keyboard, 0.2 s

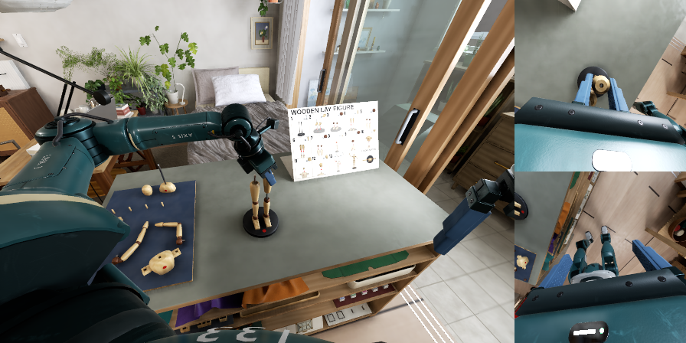R 268 207 99, 0 100 0, 85 0 -52, 110. L 31 370 439, 36 91 22, 50 1 -87, 28. Base. Head 31 38. Camera 570, 0 62 78, 100 0 0

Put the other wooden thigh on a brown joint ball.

L> f18 x6
